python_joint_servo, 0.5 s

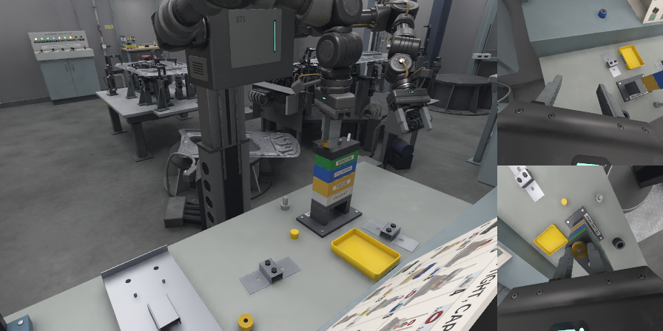R joints 108 11 -112 95 -70 16 109, 532 -113 251, 0 0 -100, -90 43 0, 27. L joints 94 55 -117 117 -24 -27 -73, 582 235 218, 62 -36 -70, -50 -86 0, 66. Torso joints 893. Base. Camera 953 -681 528, -71 54 -45, 61 79 -2
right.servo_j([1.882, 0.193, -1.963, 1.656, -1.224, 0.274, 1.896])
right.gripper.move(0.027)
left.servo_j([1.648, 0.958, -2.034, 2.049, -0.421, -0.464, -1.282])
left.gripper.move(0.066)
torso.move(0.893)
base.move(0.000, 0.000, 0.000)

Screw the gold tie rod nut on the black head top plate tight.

right.servo_j([1.869, 0.199, -1.942, 1.657, -1.246, 0.258, 2.667])
right.gripper.move(0.016)
left.servo_j([1.646, 0.959, -2.035, 2.050, -0.419, -0.466, -1.284])
